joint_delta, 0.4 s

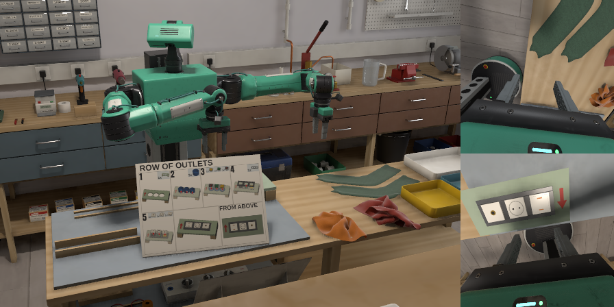R joints 96 15 -81 113 98 -98 103, 428 33 217, 1 -1 -100, -8 -100 1, 63. L joints 85 88 -72 115 -84 102 -67, 436 501 212, 1 -1 -100, 100 -8 1, 64. Torso joints 598. Base. Camera 2071 -631 942, -84 37 -39, 41 91 0

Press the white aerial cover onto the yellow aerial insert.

done
